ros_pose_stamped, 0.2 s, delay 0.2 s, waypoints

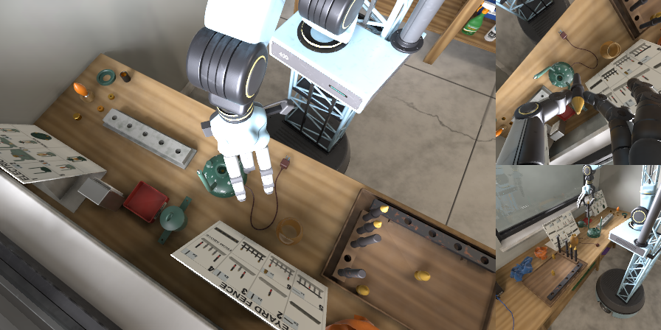R 528 114 415, 0 0 -100, 54 84 0, 15, tips 0 -22 175, 30 95 176, 0 16 178, -30 95 176. Base. Camera 681 312 974, -22 -28 -93, -68 73 -6
pose: {position: {x: 0.5282, y: 0.1142, z: 0.4147}, orientation: {x: -0.284, y: -0.959, z: -0.001, w: 0.001}}
gripper: {position: 0.0149}
thumb: {thumb_x: 0.0000, thumb_y: -0.0218, thumb_z: 0.1751}
index: {index_x: 0.0303, index_y: 0.0947, index_z: 0.1758}
middle: {middle_x: 0.0000, middle_y: 0.0164, middle_z: 0.1775}
ring: {ring_x: -0.0303, ring_y: 0.0948, ring_z: 0.1761}
base: {forward: 0.0000, left: 0.0000, turn_left: 0.000}

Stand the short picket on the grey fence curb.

pose: {position: {x: 0.5458, y: -0.0114, z: 0.4257}, orientation: {x: -0.415, y: -0.910, z: 0.003, w: -0.001}}
gripper: {position: 0.0010}
thumb: {thumb_x: 0.0000, thumb_y: -0.0047, thumb_z: 0.1681}
index: {index_x: 0.0303, index_y: 0.0948, index_z: 0.1757}
middle: {middle_x: 0.0000, middle_y: -0.0112, middle_z: 0.1643}
ring: {ring_x: -0.0303, ring_y: 0.0961, ring_z: 0.1756}
base: {forward: 0.0000, left: 0.0000, turn_left: 0.001}
